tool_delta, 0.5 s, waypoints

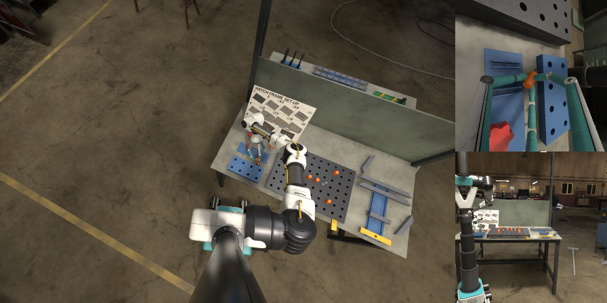R 204 1190 397, 11 75 -65, -79 -33 -51, 18, tips 0 -17 198, 11 7 198, -14 10 199. Base. Camera 2038, 0 93 36, 100 0 0

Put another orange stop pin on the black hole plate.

R525515459500500500485t500518494i483491493m522480489 B501500500
